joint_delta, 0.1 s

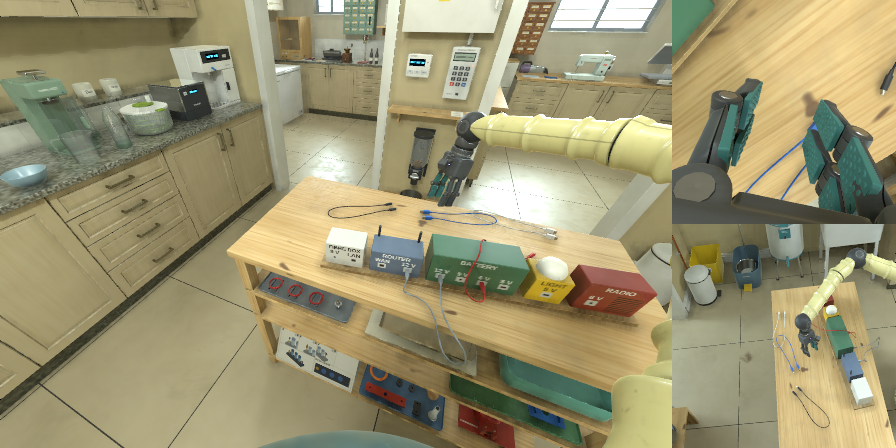R joints 121 53 49 80 -59 -77 -82, 822 -468 158, -3 18 -98, 99 14 -1, 50. Torso joints 630. Base. Camera 136 -13 631, 78 -11 -62, -14 -99 0

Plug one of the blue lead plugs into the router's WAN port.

R436464523408509490352500 B500500500
